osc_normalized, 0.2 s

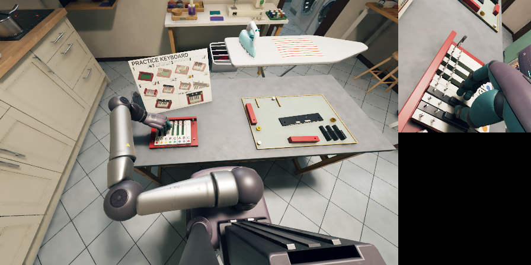R 396 308 65, 2 -7 -100, -6 -100 7, 15, tips 14 33 125, 23 62 126, 7 62 125, -10 43 56, -22 42 51. Base. Head -4 60. Camera 7 151 666, 50 -4 -87, -8 -100 0

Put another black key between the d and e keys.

[0.008, 0.013, 0.044, 0.024, 0.048, 0.014, 0.71, 0.000, 0.000, 0.000, 0.006, -0.005, 0.000, 0.000, -0.012, 0.000, 0.001, -0.008, 0.024, -0.003, -0.006, 0.019, 0.000, 0.000, 0.000, 0.000, 0.000]
